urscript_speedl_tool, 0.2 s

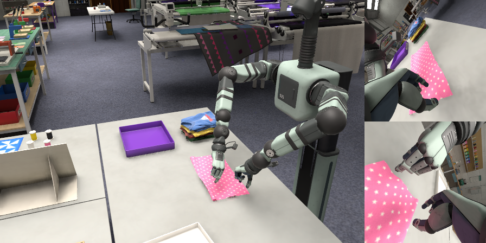R 125 822 1125, -28 96 -2, 5 0 -100, 17, tips 12 19 105, 13 60 106, 5 37 62, -8 34 55. L 245 832 1096, 0 100 0, 53 0 -85, 20, tips 12 -17 105, 13 -61 106, 6 -37 62, -8 -34 55. Base. Camera 893, -1 44 90, 100 3 0

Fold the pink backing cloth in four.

speedl(in_tool([0.021, 0.104, 0.041, -0.10, -0.09, -0.29]), a=5) # right
rq_move(201) # right
set_thumb([0.000, 0.000, 0.000]) # right
set_index([0.000, 0.000, 0.000]) # right
set_middle([0.000, 0.000, 0.000]) # right
set_ring([0.000, 0.000, 0.000]) # right
speedl(in_tool([-0.007, -0.015, 0.026, 0.00, 0.00, 0.44]), a=5) # left
rq_move(192) # left
set_thumb([0.000, 0.000, 0.000]) # left
set_index([-0.005, -0.005, 0.000]) # left
set_middle([0.000, 0.000, 0.000]) # left
set_ring([0.000, 0.000, 0.000]) # left
set_base([0.000, 0.000, 0.00])
